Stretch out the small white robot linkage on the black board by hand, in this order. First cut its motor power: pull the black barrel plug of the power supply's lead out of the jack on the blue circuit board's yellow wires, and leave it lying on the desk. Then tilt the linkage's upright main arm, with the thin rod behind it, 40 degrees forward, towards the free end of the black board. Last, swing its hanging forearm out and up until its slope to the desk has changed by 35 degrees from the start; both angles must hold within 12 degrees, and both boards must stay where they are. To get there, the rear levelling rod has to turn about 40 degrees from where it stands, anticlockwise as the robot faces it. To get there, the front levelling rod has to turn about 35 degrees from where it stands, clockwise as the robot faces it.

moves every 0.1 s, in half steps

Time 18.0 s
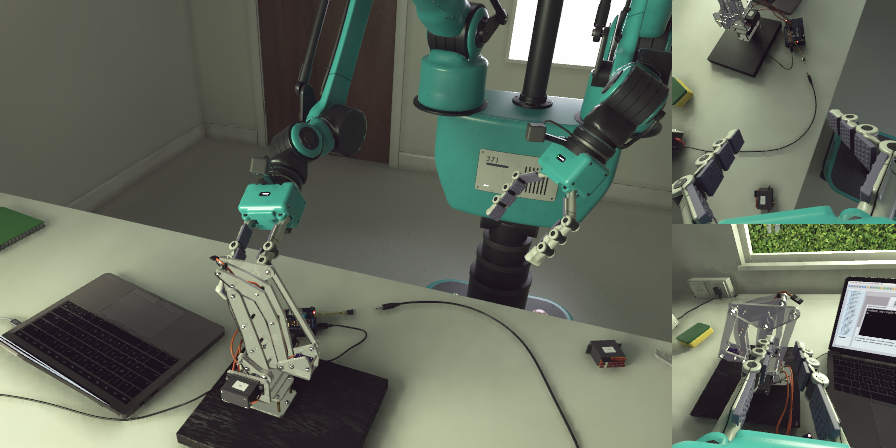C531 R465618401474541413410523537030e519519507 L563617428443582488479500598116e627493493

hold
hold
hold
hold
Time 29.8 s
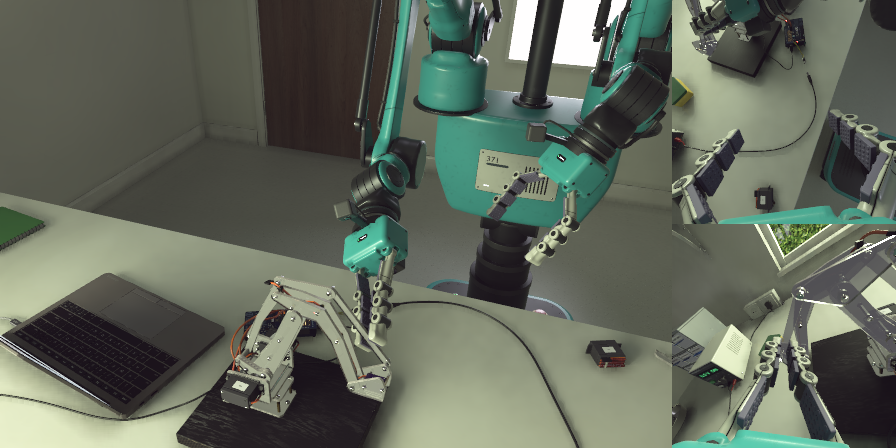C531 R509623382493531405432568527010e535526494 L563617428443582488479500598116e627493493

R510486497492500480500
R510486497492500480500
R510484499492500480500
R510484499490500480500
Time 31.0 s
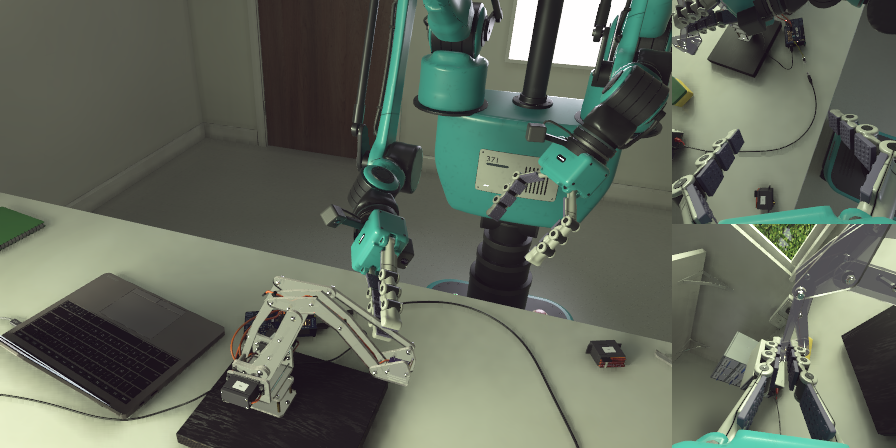C531 R513617380502518402460590516010e533528493 L563617428443582488479500598116e627493493

R503492501495500491500
R503492501496500493500
hold
hold
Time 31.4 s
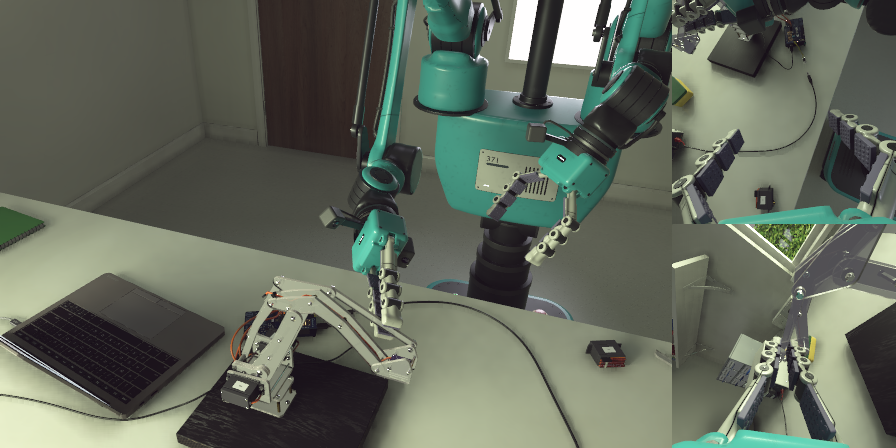C531 R513616380502516401465592514010e533528493 L563617428443582488479500598116e627493493

R501496502499500498500
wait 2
R501496502497500499520
hold
R501496502500500500500
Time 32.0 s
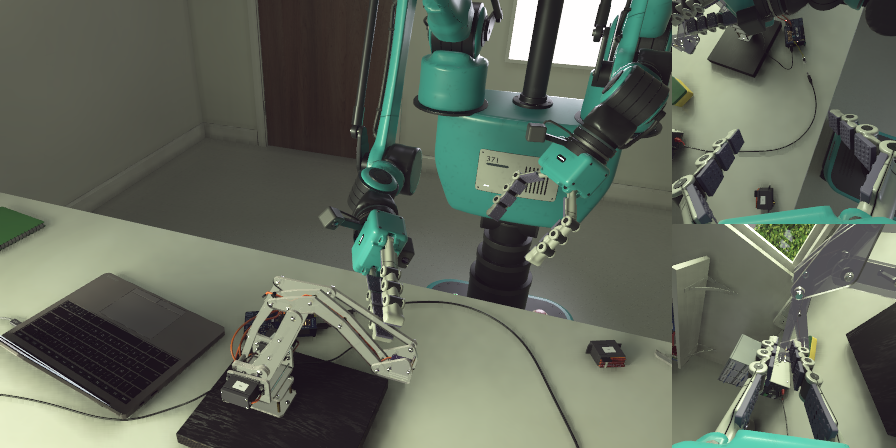C531 R513616380502515401465593514020e533529493 L563617428443582488479500598116e627493493

hold
R503496501500500500500
hold
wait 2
R502494512
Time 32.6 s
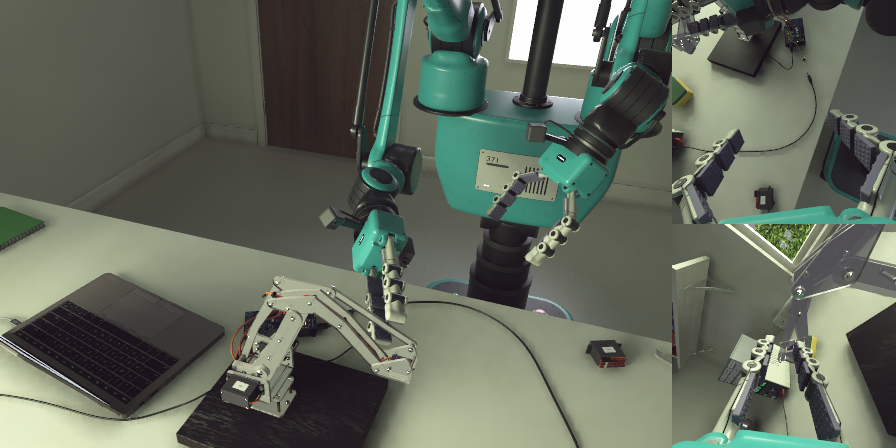C531 R513616380502516401465593514030e533529493 L563617428443582488479500598116e627493493

R501492525
R499490532
R500490534
R499490532
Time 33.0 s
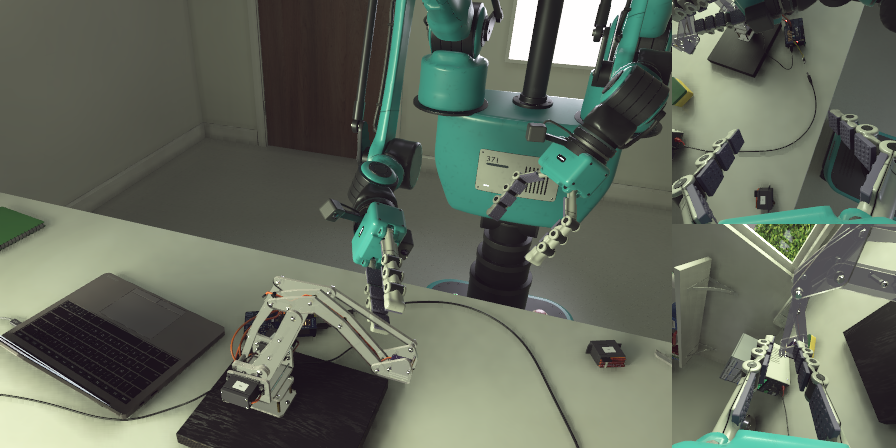C531 R513615385502515401465593514030e532527494 L563617428443582488479500598116e627493493

R499490530
R500492521
hold
R501496504
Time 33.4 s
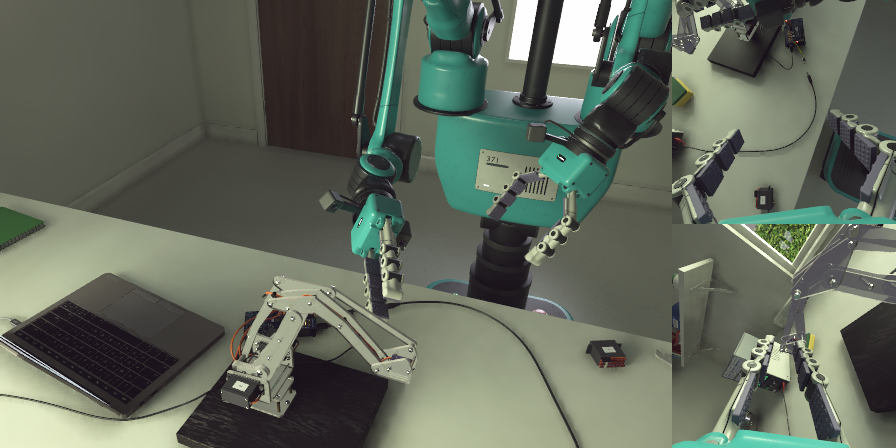C531 R513614389502515401465593514030e532525495 L563617428443582488479500598116e627493493

hold
hold
hold
R500490508500500500540
R501480516500500500540
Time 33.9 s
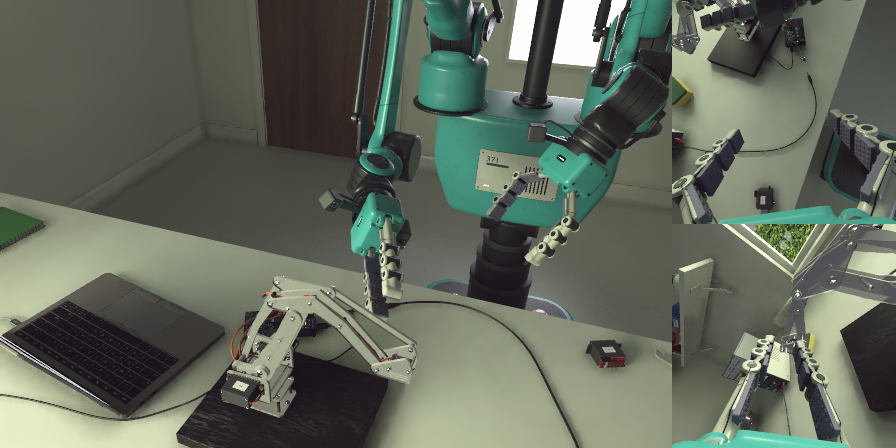C531 R513614389502516401465593514032e532525496 L563617428443582488479500598116e627493493

R502470527500500500540
R503462535500500500540
R500456542500500500540
R500450546500500500538
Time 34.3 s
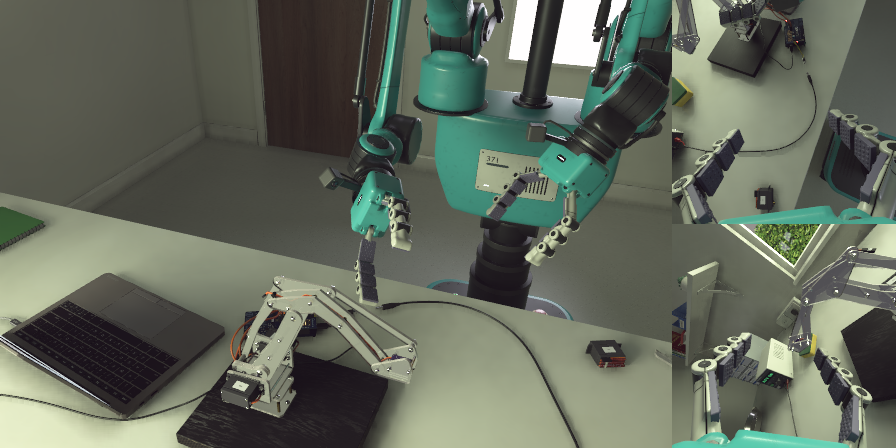C531 R513607395502516401465593514103e532519500 L563617428443582488479500598116e627493493

R498448549
R498448549
R499452544498500501500
R502456539
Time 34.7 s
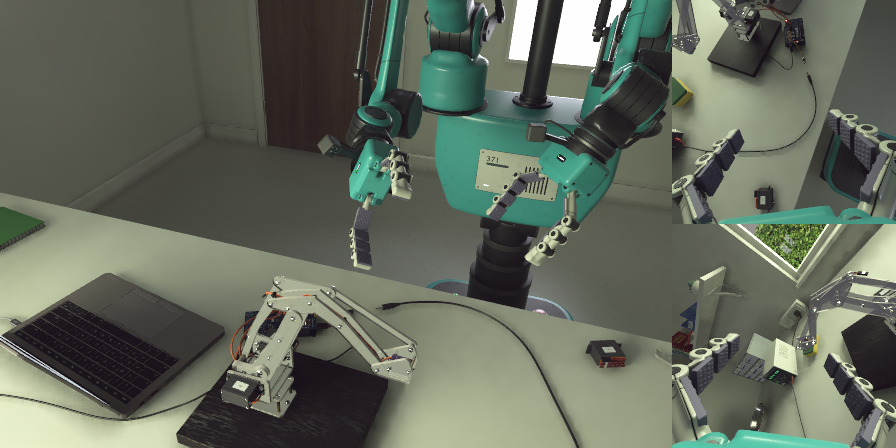C531 R512599404502516401465593514116e533510507 L563617428443582488479500598116e627493493

R502464533
R504472526
R503482516
hold
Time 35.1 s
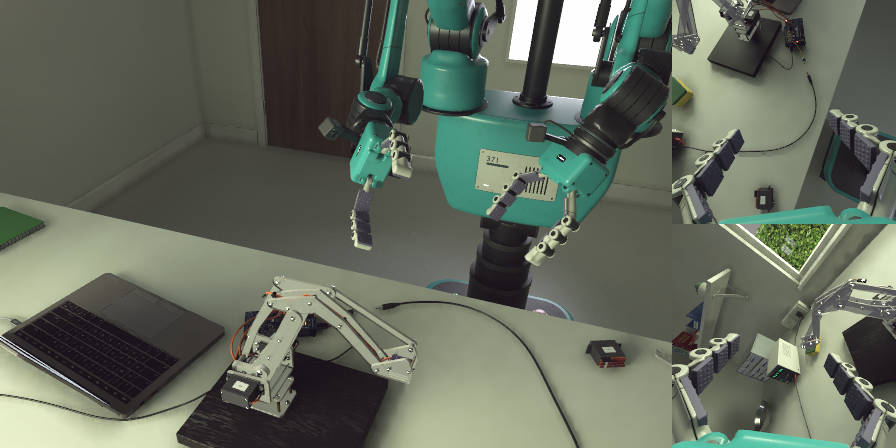C531 R512595408502516401465593514116e534505512 L563617428443582488479500598116e627493493

hold
hold
hold
R501496502
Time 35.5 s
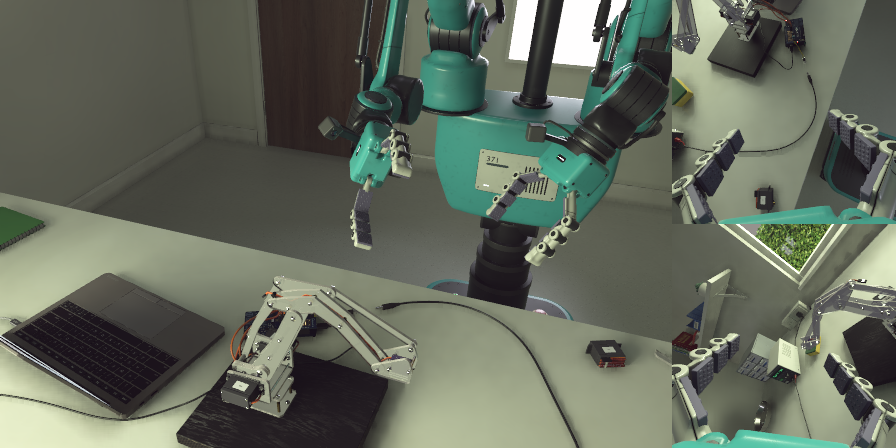C531 R512594408502515401465593514116e534505512 L563617428443582488479500598116e627493493

hold
hold
hold
hold
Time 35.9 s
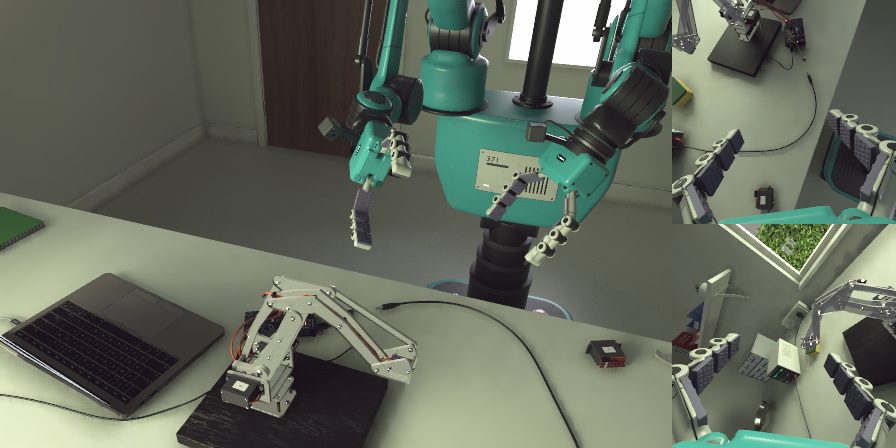C531 R512594408502515401465593514116e534505512 L563617428443582488479500598116e627493493

done
